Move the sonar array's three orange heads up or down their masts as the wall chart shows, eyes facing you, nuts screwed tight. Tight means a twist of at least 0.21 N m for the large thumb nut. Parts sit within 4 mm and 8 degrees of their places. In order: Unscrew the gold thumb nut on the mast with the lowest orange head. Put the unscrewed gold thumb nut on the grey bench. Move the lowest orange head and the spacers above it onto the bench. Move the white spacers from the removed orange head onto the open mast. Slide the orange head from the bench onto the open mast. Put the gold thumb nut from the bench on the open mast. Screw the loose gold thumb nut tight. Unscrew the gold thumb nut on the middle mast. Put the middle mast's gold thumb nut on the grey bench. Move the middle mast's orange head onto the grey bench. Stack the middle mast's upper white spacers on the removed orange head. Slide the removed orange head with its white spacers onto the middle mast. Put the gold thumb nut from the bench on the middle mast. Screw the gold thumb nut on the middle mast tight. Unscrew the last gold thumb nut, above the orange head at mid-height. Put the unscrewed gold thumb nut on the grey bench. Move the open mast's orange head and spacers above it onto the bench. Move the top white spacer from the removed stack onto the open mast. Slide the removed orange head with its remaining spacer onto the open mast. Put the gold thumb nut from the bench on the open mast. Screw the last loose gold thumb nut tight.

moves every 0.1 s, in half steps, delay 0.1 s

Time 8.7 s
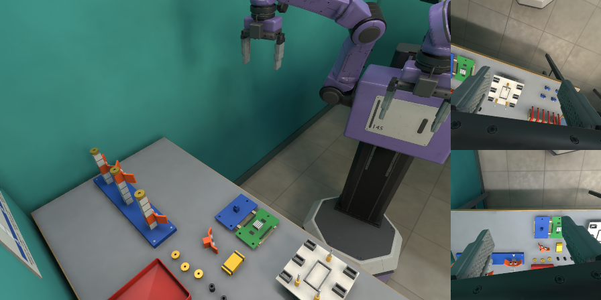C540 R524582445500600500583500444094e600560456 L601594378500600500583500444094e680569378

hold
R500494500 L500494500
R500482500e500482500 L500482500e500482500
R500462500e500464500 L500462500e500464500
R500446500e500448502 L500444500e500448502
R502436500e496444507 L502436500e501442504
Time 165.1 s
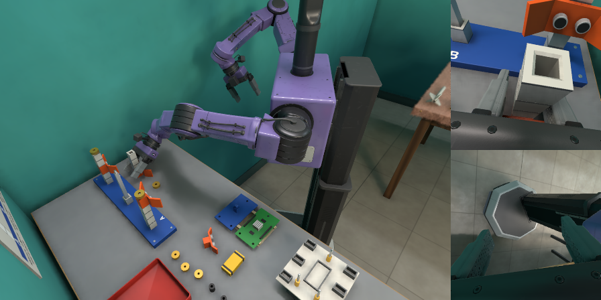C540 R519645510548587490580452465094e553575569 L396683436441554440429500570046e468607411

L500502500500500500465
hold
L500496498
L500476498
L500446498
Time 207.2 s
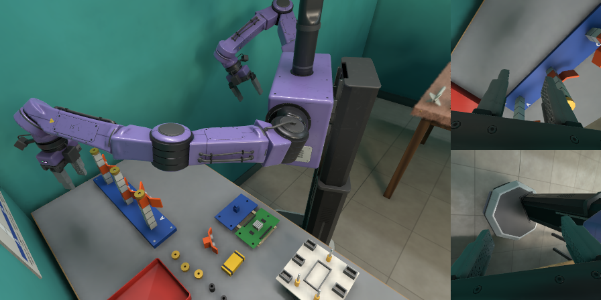C540 R523645512547587487578452460094e561575570 L383637389500600500525500597046e464593368

L502500504500502500500 B500500435
R502500500 L500500500 B500500443
B500500456
L500500496 B500500475
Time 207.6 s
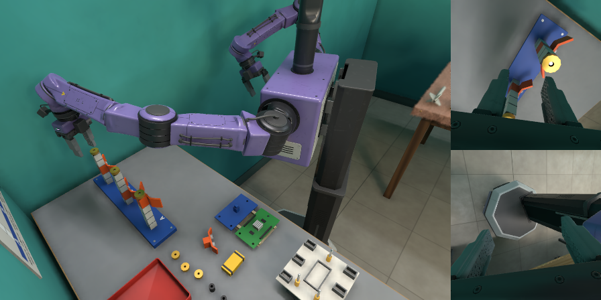C540 R537645519544587479570452447094e584575569 L377637423500600500542500591046e453593388

R498500498
L499500492500498500500
R498498496
hold
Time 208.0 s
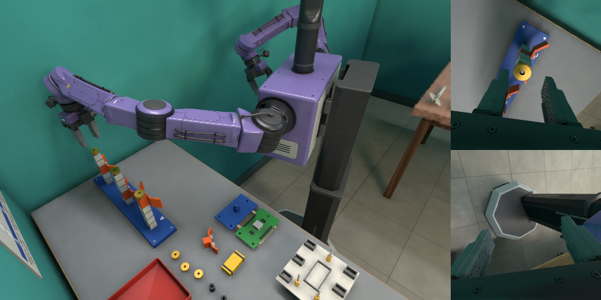C540 R540645521543587477567452444094e590575568 L376637432500600500546500589046e450593393

hold
hold
L500518498
L500538496
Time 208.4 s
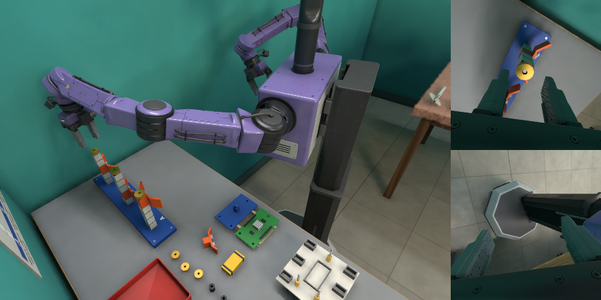C540 R540645520543587477567452444094e590575568 L376637431500600500545500589046e451593393

L499550494
L500546496500502500500
L500534498
L502524500
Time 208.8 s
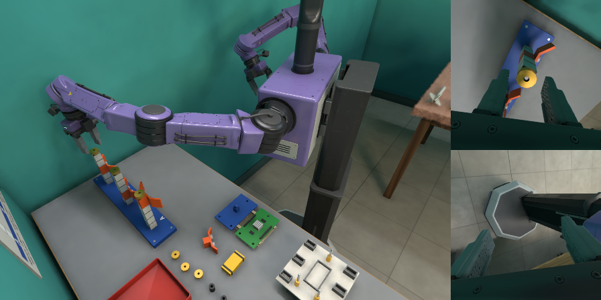C540 R540645520543587477567452444094e590575568 L376644430500600500546500589046e450596391

L502514500
L500508500500502500460
L500502500500502500460
L500500500500500500460
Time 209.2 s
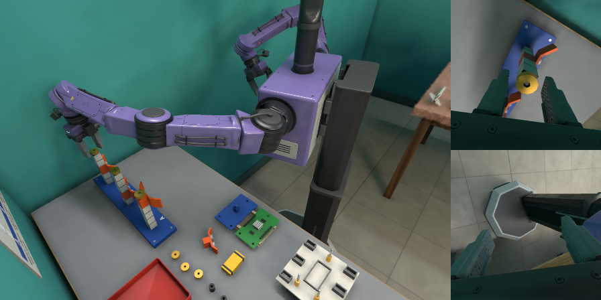C540 R540645520543587477567452444094e590575568 L376647430500600500546500589045e450597390

L498500498500500500490
L498500498500492500490
L498500498500454500490
L498500498500410500500
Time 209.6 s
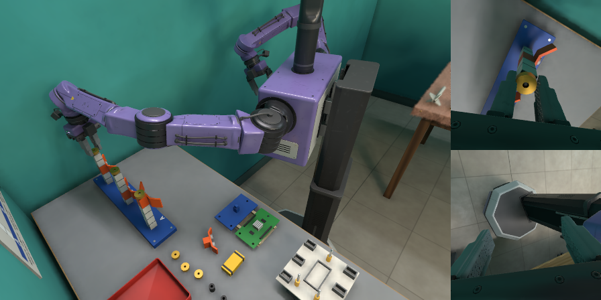C540 R540645520543587477567452444094e590575568 L377647430500600500546500589028e450597390

L500500498500378500500e502488500
L500498498500366500500
L500498498500364500500
L500498498500364500500e502488502
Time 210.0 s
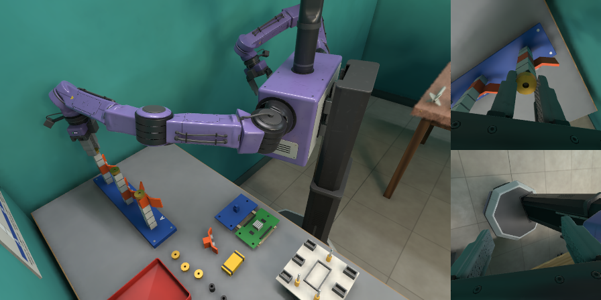C540 R540645520543587477567452444094e590575568 L377647430500600500486500599027e450595390

L500498498500364500500
L500498498500364500500
L498498498500366500500
L498498498500366500500e503490506
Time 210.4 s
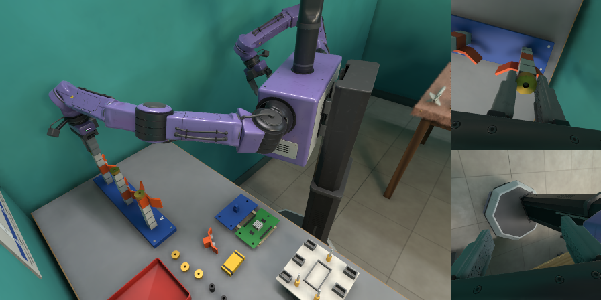C540 R540645520543587477567452444094e590575568 L377647430500600500418500557027e451593391

L498498498500364500500
L498498498500364500500
L498498498500364500500
L498498498500364500500
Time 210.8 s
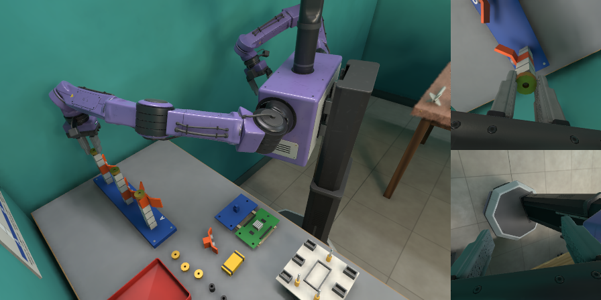C540 R540645520543587477567452444094e590575568 L377647430500600500402500479027e451590392

L498498498500364500500e503488508
L498498498500364500500
L498498498500364500500
L496498498500364500500
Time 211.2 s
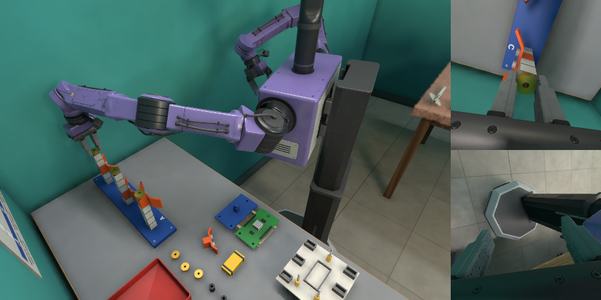C540 R540645520543587477567452444094e590575568 L377647430500600500449500414027e452588393

L496498498500364500500
L496498498500366500500e503490512
L496498498500364500500
L496498498500364500500
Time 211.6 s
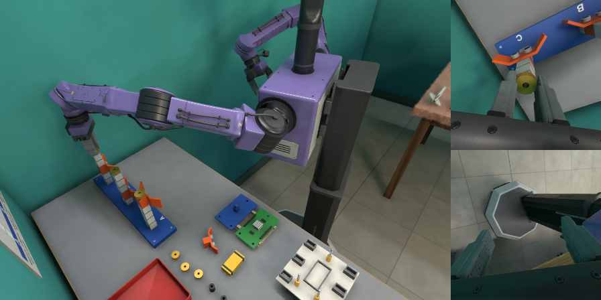C540 R540645520543587477567452444094e590575568 L377647430500600500528500404027e453585395

L496498496500364500500
L498498496498364500500e505488512
L498498496498364500500
L498498496498372500500
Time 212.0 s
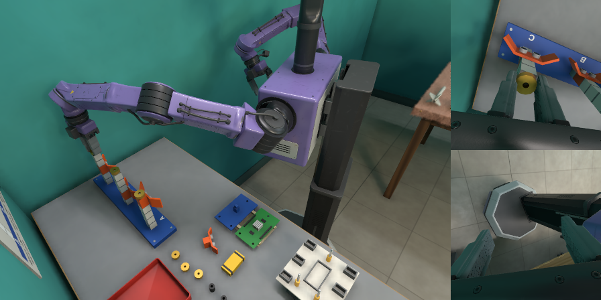C540 R540645520543587477567452444094e590575568 L377647430500600501589500455027e453583398

L498498496498410500500
hold
hold
L498498496498498500500
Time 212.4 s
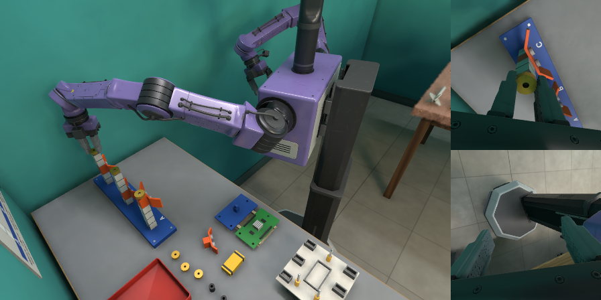C540 R540645520543587477567452444094e590575568 L377647431500600501599500513027e454582399

hold
hold
L500500498500500500500
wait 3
L500500498500500500500
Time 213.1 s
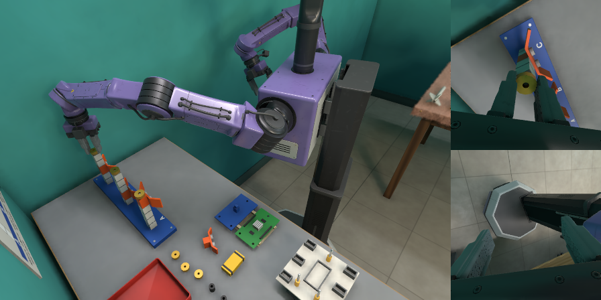C540 R540645520543587477567452444094e590575568 L377647431500600501599500515027e454581399

hold
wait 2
L500500498500510500511
L500500498498548500500
L498498498498592500500
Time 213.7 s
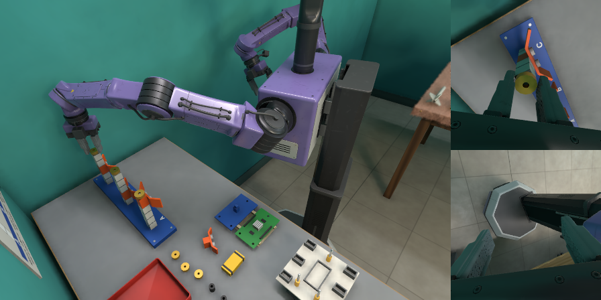C540 R540645520543587477567452444094e589575568 L377647430500600500599500514038e454582399

L498498500500624500500
L500500500500634500500
L500500500500636500500e496512482
L502500500500636500500
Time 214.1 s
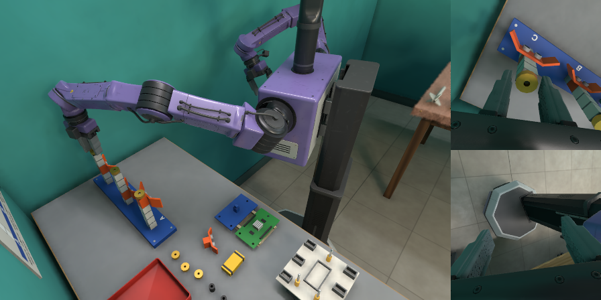C540 R540645520543587477567452444094e589575568 L376647430500600500588500453038e453583398

L500500500500636500500
L500500500500634500500
L500500500500634500500e495516486
L500500500500634500500
